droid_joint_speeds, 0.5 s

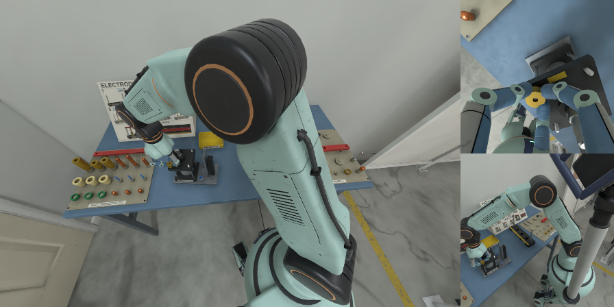R joints -32 24 94 -5 55 118, 432 269 1008, 0 0 -100, 10 -100 0, 16, tips 0 -16 145, 10 8 145, -11 16 146. Torso joints 280. Base. Head -24 54. Camera 41 181 1520, 53 -24 -81, -41 -91 0

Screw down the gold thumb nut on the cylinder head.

[0.01, 0.00, 0.00, 0.00, -0.01, -1.54, 0.90, -0.004, 0.001, 0.002, 0.018, -0.029, 0.007, 0.004, 0.018, 0.012, 0.000, -0.001, 0.000, 0.003, 0.00, 0.00]
